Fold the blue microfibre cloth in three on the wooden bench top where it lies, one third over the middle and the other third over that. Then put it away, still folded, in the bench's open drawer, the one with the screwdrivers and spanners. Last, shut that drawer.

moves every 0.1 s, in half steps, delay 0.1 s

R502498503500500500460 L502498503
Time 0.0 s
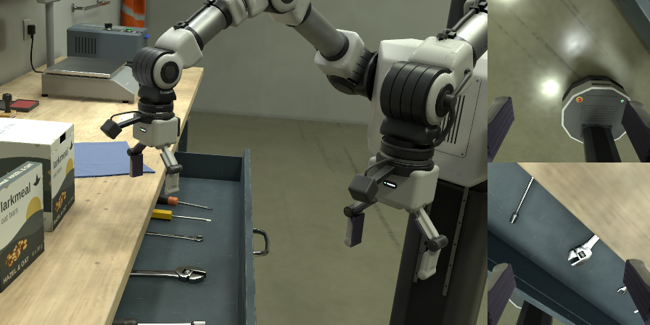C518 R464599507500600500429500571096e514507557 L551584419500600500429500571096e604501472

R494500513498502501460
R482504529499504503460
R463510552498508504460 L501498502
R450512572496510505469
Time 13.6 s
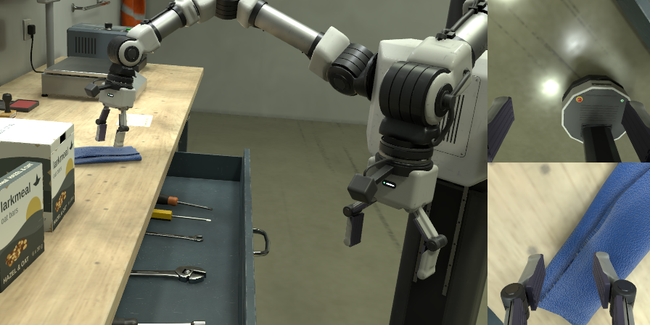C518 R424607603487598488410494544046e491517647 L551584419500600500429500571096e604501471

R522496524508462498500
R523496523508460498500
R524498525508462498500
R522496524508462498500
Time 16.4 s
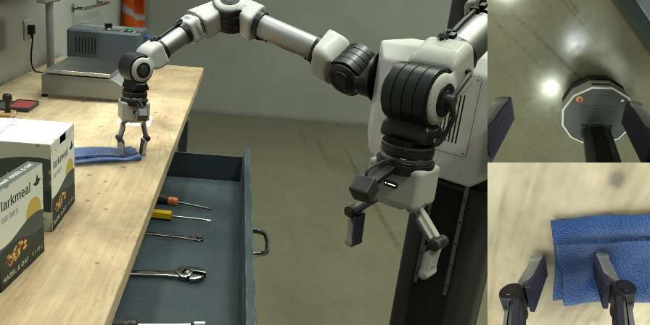C518 R435618618498600499409498459046e493528660 L551584419500600500429500571096e604501471

R508508502502500496460
R509508504502500496460
R510510506502500496490
R510512506500500496494
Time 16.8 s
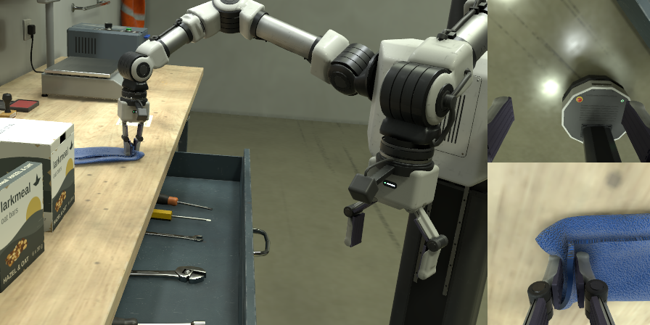C518 R435618618498600500409498459010e492528659 L551585419500600500429500571096e604501471

R505512504501500497492
R504512502501500497490
R507512503501500497495
R505512504501500497493
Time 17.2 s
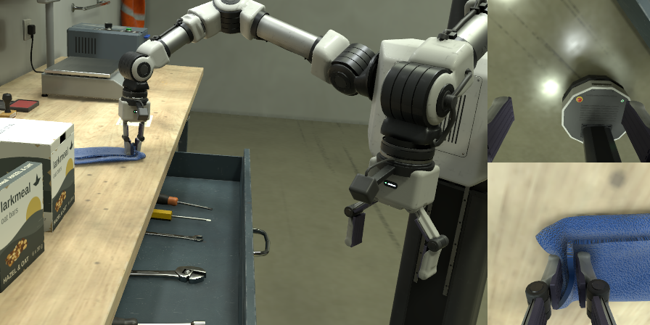C518 R435618618498600499409498459013e493528660 L551585419500600500429500571096e604502471

R507512503501500497493
hold
hold
hold
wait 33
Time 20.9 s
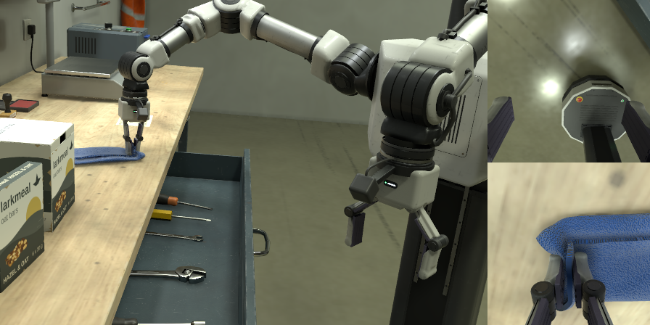C518 R435618618499600499409498459008e493528660 L551584419500600500429500571096e604501471

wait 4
R507506503
R507496503
R507488503
R507480503
R508480502
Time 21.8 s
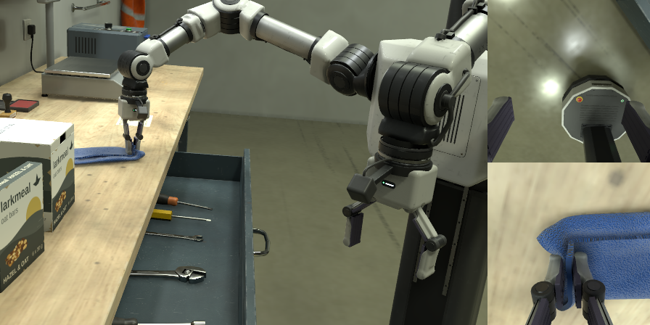C518 R435617618499600499409499459007e493528660 L551585419500600500429500571096e604501471

R508486502
hold
hold
hold
R505494501 L503496501
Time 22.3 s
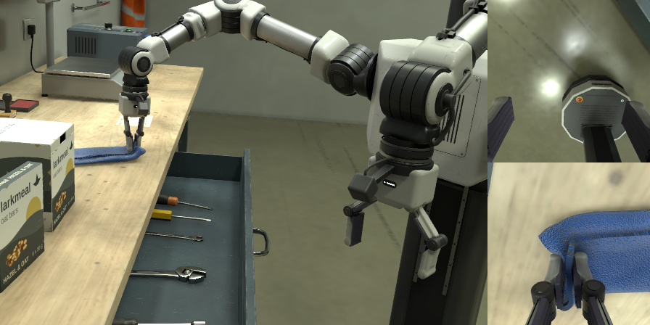C518 R435615618500600500409500459007e494528662 L551584419500600500429500571096e604501471

R505484501e496480489 L503486501e496494498
R505470501e496466489 L504472500e496480498
R504454502e495450487 L504458500e496466498
R505446501e497448490 L505448501e497460499
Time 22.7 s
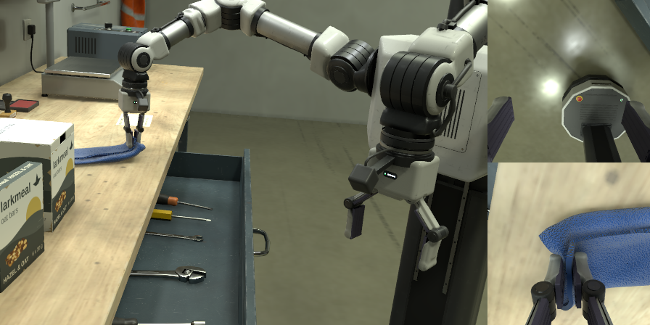C518 R435612618500600500409500459007e494525662 L551582419500600500429500571096e604499471

R505438501e498444492 L504440502e497456499
R505440501e498444492 L503442501e497456499
R505446501e497444490 L503450501e496460498
R505448501e496446489 L503450501e496460498
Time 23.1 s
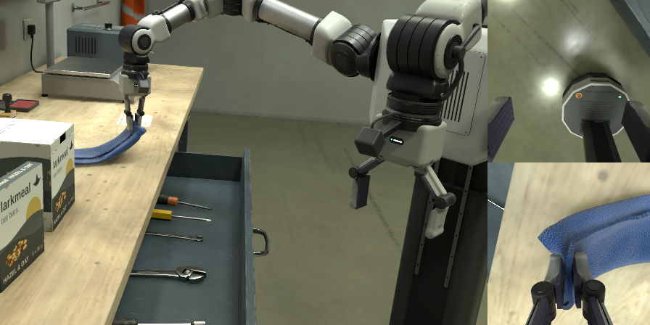C518 R435601618500600500409500459007e494516662 L551571419500600500429500571096e604489472

R505452501e496446489 L504452500e496460498
R504450502e496446489 L504450500e496460498
R504450502e496446489 L504452500e496460498
R505448501e497446490 L503452501e495462499
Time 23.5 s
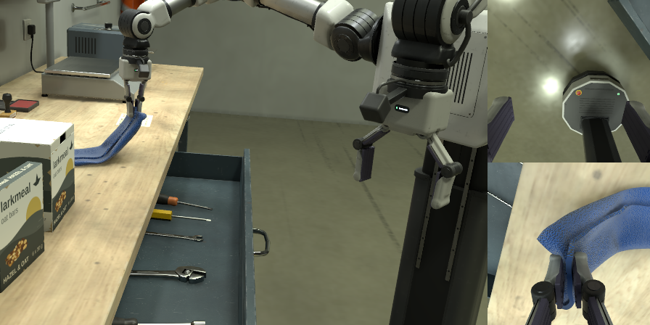C518 R435592618500600500409500459007e494506662 L551561419500600500429500571096e604479472

R505450501e497446490 L503452501e495460499
R505454501e496446489 L504456502e493462497
R505462501e494448485 L504464500e492464495
R505476501e494462485 L504480500e492480495
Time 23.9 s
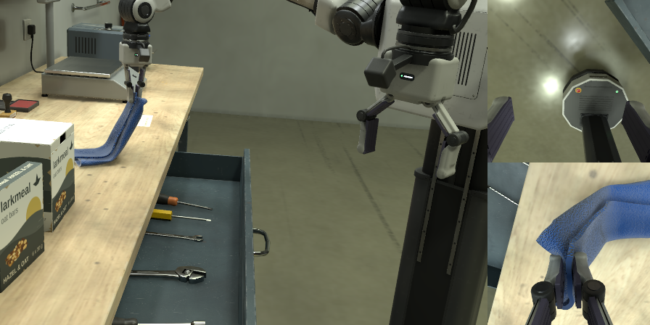C518 R435582618500600500409500459007e494497662 L551552419500600500429500571096e604470472

L504492500
hold
hold
hold
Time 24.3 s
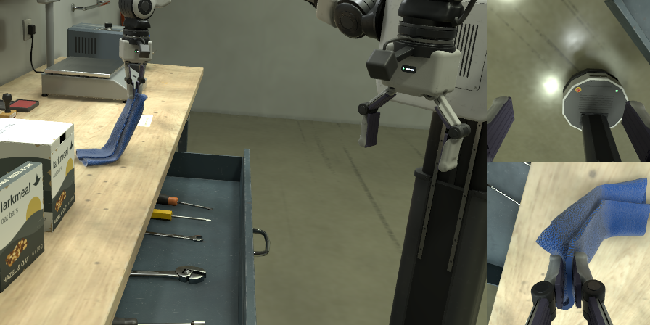C518 R435580618500600500409500459007e494493661 L551550419500600500429500571096e604466471

hold
R522494501504514502500
R537492499508530505500
R547490500509538507500
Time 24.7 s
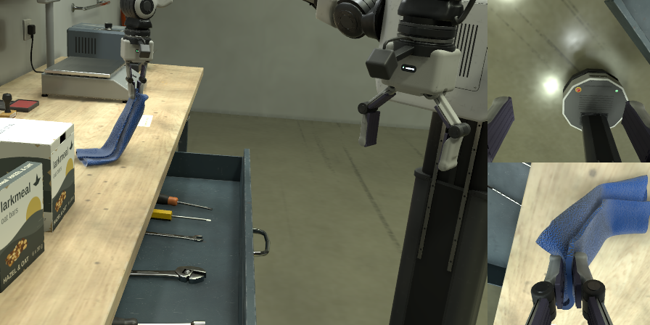C518 R437580618499600501407499464007e494493662 L551550419500600500429500571096e604466471

R547492500509540507500
R548492502510540506500
R548494502510542506500
R545492501510542506500
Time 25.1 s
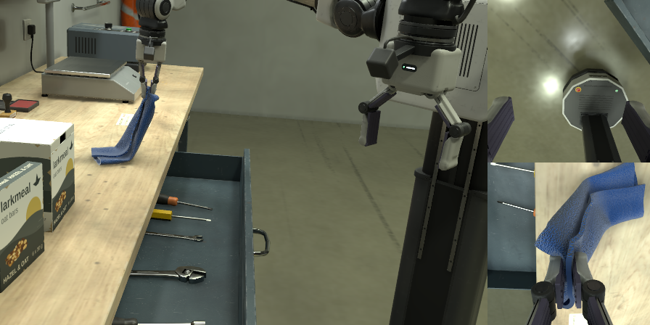C518 R444579618496600507401497487007e497500670 L551549419500600500429500571096e604466471

R545494501509540504500
R543492502509540504500
R544492504509540507500
R544492504509540507500
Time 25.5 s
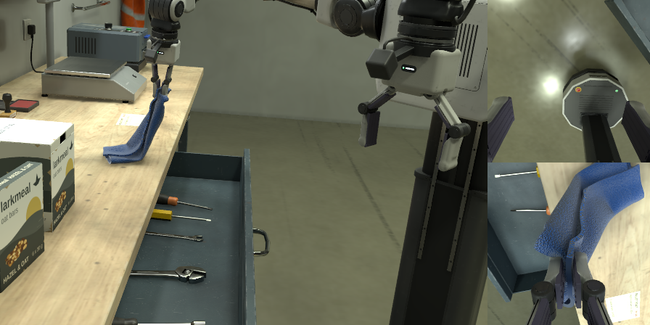C518 R452578617495599515401493514007e498503672 L551550419500600500429500571096e604466471

R544494504510540506500
R547492505510542506500
R552490502510542506500
R554490501508540505500
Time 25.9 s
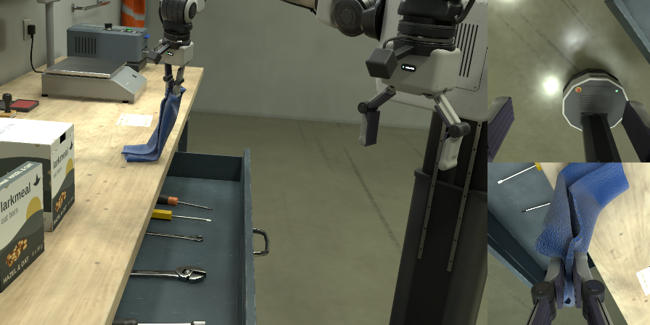C518 R461577617495597524411485543007e498502672 L551549419500600500429500571096e604466471

R553490503510540506500
R550490503508542505500
R548490502509542507500
R545492501509540507500
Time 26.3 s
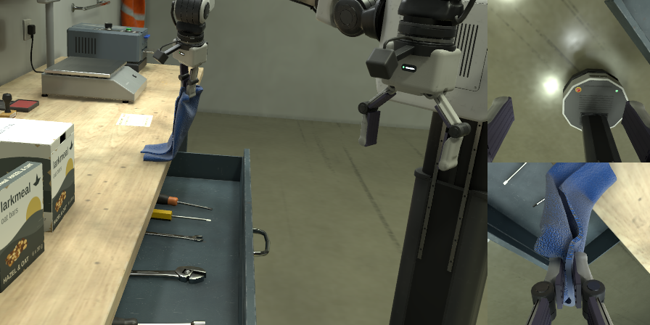C518 R470575616499595530427479565007e498499670 L551549419500600500429500571096e604466471

R543494502510540506500
R540498502509540504500
R538502501508542505500
R536506502509542507500
